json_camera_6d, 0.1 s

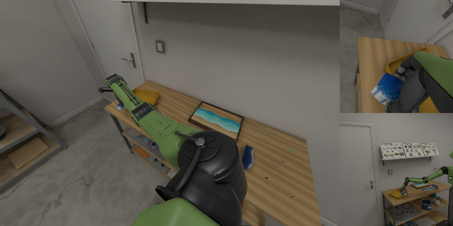R -328 -58 792, 5 83 56, -28 -53 80, 48, tips 15 14 124, 23 78 125, 6 78 125, -10 43 56. Base. Head -57 46. Camera 1469, 0 -70 -72
{"arm": {"position": [-0.328, -0.058, 0.792], "rotation": [-0.959, 0.196, -0.206, -0.281, -0.529, 0.801], "gripper": 0.048, "thumb": [0.015, 0.014, 0.124], "index": [0.023, 0.078, 0.125], "middle": [0.006, 0.078, 0.125], "ring": [-0.010, 0.043, 0.056]}, "base": [0.000, 0.000, 0.000], "head": [-1.000, 0.801]}

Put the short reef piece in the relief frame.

{"arm": {"position": [-0.329, -0.058, 0.793], "rotation": [-0.959, 0.197, -0.205, -0.280, -0.527, 0.802], "gripper": 0.033, "thumb": [0.018, 0.049, 0.115], "index": [0.022, 0.060, 0.122], "middle": [0.006, 0.059, 0.119], "ring": [-0.010, 0.042, 0.056]}, "base": [-0.014, 0.000, 0.000], "head": [-1.000, 0.801]}
